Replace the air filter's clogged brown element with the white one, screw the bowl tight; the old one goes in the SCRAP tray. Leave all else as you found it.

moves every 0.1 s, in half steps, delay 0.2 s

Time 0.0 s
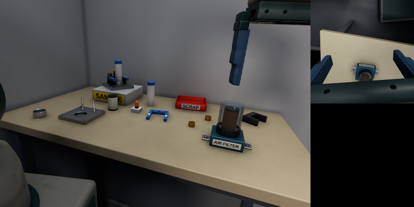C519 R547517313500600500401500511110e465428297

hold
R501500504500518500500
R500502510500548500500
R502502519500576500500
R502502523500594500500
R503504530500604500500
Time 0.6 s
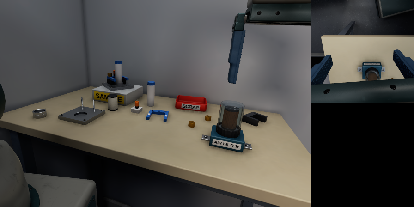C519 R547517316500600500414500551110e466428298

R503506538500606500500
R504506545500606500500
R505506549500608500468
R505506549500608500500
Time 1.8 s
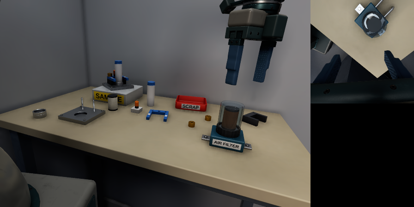C519 R551522345500600500596500528078e473433314

R503516540500608500500
R503514533500608500500
R502514526500606500500
R502510519500588500500
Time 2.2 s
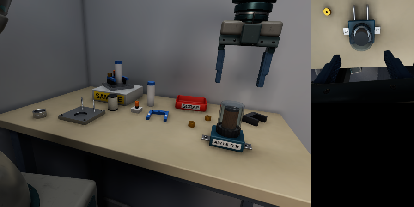C519 R551526354500600500586500450078e475436322

R500506510500560500500
R499504506500542500500
R500506503500536500500e489510531
R501504502500524500500e483510538
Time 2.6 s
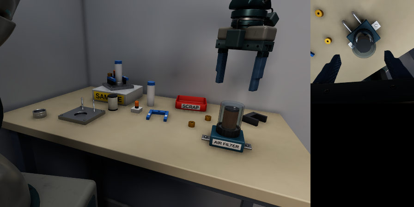C519 R552528357500600500547500412078e475438326

hold
hold
R502500499500500500500
R500502503
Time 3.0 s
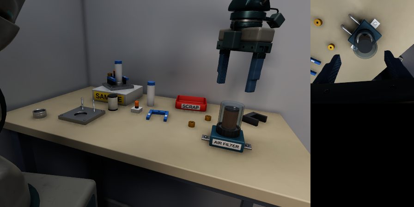C519 R552528357500600500541500409078e473439331

R500518500
R502540493e502514523
R504566492e510522533
R503584498
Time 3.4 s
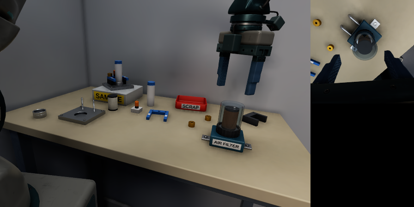C519 R552534356500600500541500409078e473440333

R502578496
R500558497
R500530500
hold
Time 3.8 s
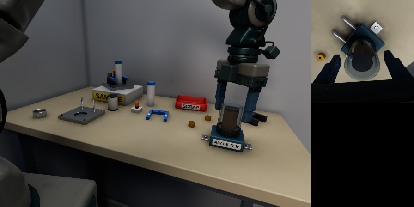C519 R552548355500600500541500409078e478445339

R500500500
R500498500500500500460
R500500500500500500460
R500500500500500500460
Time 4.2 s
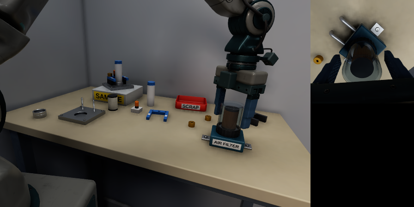C519 R552549356500600500541500409073e478446339

R500500500500500500490
R500500500500500500490
R500500500500500500490
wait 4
R500500500500472500500
R500500500502440499500
R500500500502414499500
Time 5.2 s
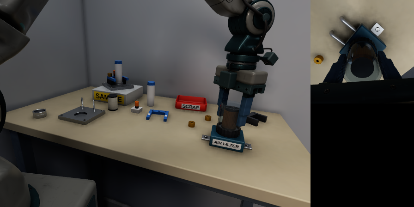C519 R552549356500600500547500412055e478445339

R500500497502398499500
R500500497502392499500
R502498499502394499500
R502498499502394499500
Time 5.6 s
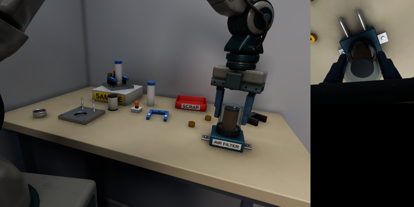C519 R552549356500600499594500465055e481444334

R502498499502394499500
R503498498502394499500e516492465
R503498498503394500500
R503498498503394500500
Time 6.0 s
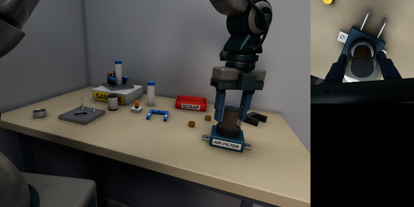C519 R552549356500600499594500534055e484442328

R503498498503394500500
R504498499503394500500
R504498499503394500500
R504496499503394500500
